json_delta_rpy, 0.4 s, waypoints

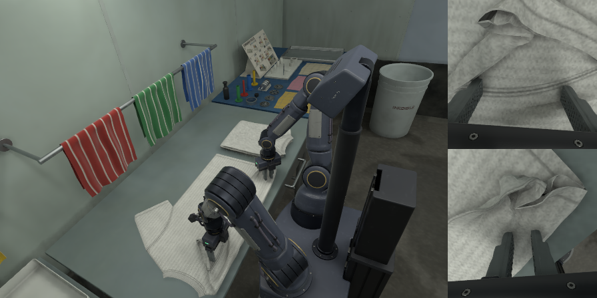R 295 -265 846, 0 0 -100, -66 -75 0, 20. L 324 161 844, 0 0 -100, 0 -100 0, 90. Base. Camera -64 616 1772, 44 -66 -61, -87 -48 -11

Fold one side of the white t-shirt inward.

{"right": {"position": {"x": 96.0, "y": -77.3, "z": 4.1}, "rotation": {"roll": 0.0, "pitch": -0.1, "yaw": 0.0}}, "left": {"position": {"x": 157.1, "y": -1.6, "z": 2.2}, "rotation": {"roll": 0.0, "pitch": -0.2, "yaw": 0.0}}}
